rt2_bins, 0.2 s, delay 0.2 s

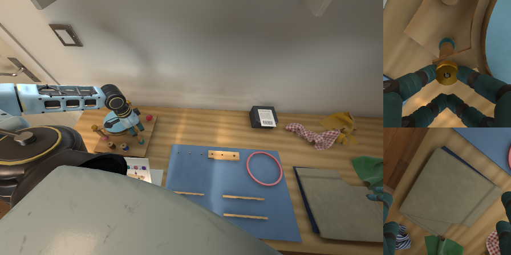R 378 -440 282, 0 0 -100, 50 87 1, 112, tips 19 -66 131, 19 66 131, -19 66 131, -19 -66 131. L 307 424 140, 7 -4 -100, 49 87 0, 14, tips 18 15 130, 19 -15 131, -19 -4 130, -19 5 130. Base. Head 29 57. Camera 113 32 715, 47 26 -84, 48 -88 0

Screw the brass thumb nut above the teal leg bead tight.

0 128 128 128 128 128 128 0 128 128 128 128 128 128 128 128 128 128 128 128 128 128 128 128 128 128 254 128 128 128 128 128 128 128 128 128 128 128 128 128 128 128 128 128
